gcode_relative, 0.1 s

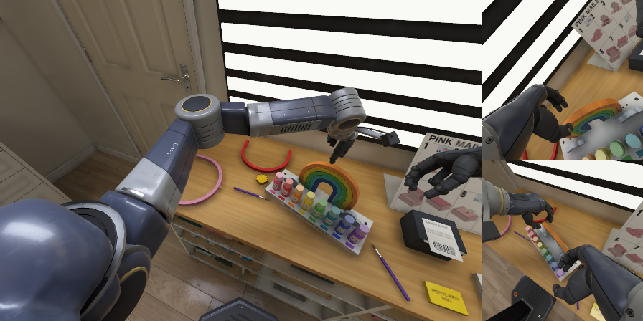R 496 -247 307, -56 43 -71, 83 24 -51, 33, tips 15 23 124, 23 71 125, 6 71 125, -10 40 66, -21 39 60. L 610 -81 240, 0 1 -100, -94 35 1, 32, tips 15 -23 124, 24 -71 125, 6 -70 125, -10 -40 66, -21 -39 60. Base. Camera 108 30 651, 64 28 -72, 40 -92 0

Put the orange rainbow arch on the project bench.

T1 G91 G1 X0.2 Y-0.3 Z-0.1
T2 G91 G1 X-0.4 Y-2.0 Z-7.7 A-0.1 B0.0 C0.5 S32.6
